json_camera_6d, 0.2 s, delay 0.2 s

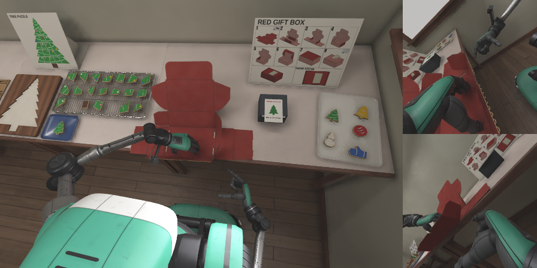R 105 216 962, -92 -32 25, 38 -87 31, 72, tips 15 -12 123, 15 106 124, 6 43 74, -10 40 66, -21 39 60. L -73 83 998, 10 38 92, -100 2 10, 80, tips 15 0 124, 21 -95 125, 4 -94 125, -12 -95 122, -27 -94 107. Base. Camera 1764, -12 -37 -92
{"right": {"position": [0.105, 0.216, 0.962], "rotation": [-0.117, -0.376, -0.919, 0.384, -0.871, 0.307], "gripper": 0.072, "thumb": [0.015, -0.012, 0.123], "index": [0.015, 0.106, 0.124], "middle": [0.006, 0.043, 0.074], "ring": [-0.010, 0.040, 0.066], "little": [-0.021, 0.039, 0.060]}, "left": {"position": [-0.073, 0.083, 0.998], "rotation": [-0.022, 0.925, -0.380, -0.995, 0.016, 0.098], "gripper": 0.080, "thumb": [0.015, 0.000, 0.124], "index": [0.021, -0.095, 0.125], "middle": [0.004, -0.094, 0.125], "ring": [-0.012, -0.095, 0.122], "little": [-0.027, -0.094, 0.107]}, "base": [0.000, 0.000, 0.000]}

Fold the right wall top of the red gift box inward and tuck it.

{"right": {"position": [0.105, 0.216, 0.962], "rotation": [-0.117, -0.376, -0.919, 0.384, -0.871, 0.307], "gripper": 0.071, "thumb": [0.015, -0.012, 0.123], "index": [0.015, 0.105, 0.124], "middle": [0.006, 0.044, 0.075], "ring": [-0.010, 0.040, 0.066], "little": [-0.021, 0.039, 0.059]}, "left": {"position": [-0.069, 0.094, 0.997], "rotation": [-0.031, 0.927, -0.374, -0.992, 0.017, 0.123], "gripper": 0.080, "thumb": [0.015, 0.001, 0.124], "index": [0.021, -0.095, 0.125], "middle": [0.004, -0.094, 0.125], "ring": [-0.012, -0.095, 0.122], "little": [-0.027, -0.096, 0.107]}, "base": [0.000, 0.000, 0.000]}
